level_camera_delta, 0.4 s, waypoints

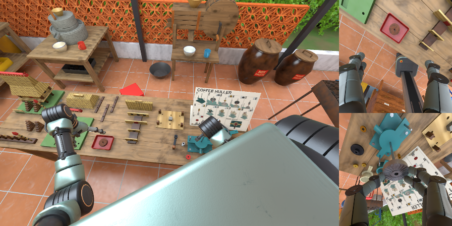R 218 689 318, 24 91 35, -64 -12 76, 44, tips 0 -31 145, 12 34 147, -12 26 146. L -428 669 270, 0 100 0, 90 0 44, 126, tips 0 75 145, 12 -74 147, -12 -74 147. Base. Head -26 57. Camera 1680, 0 84 54, 100 0 0

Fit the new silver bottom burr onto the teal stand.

R498590497500500500485t500536485i500464487m500476491 L500500500 B500500500
